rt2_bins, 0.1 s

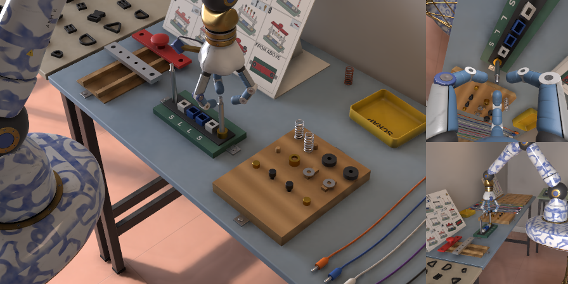R 502 -52 117, -2 0 -100, 100 -2 -2, 35, tips 0 -26 132, 22 13 132, -22 13 132. Base. Camera -204 -871 988, 47 57 -67, 74 -67 -5

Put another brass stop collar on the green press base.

0 130 117 133 128 127 122 191 128 128 128 128 128 128 128 128 128 128 128 128
